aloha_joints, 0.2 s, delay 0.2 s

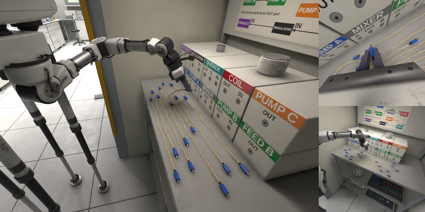R joints -89 100 83 104 -87 -65 -28, 754 308 120, 53 9 -84, 17 -99 0, 14. Torso joints 625. Base. Camera 787 -355 454, -22 80 -56, 97 26 0
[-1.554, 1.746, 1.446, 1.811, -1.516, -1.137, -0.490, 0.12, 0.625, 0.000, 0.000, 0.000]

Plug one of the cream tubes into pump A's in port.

[-1.662, 1.765, 1.485, 1.777, -1.439, -1.157, -0.670, 0.00, 0.625, 0.000, 0.000, 0.000]
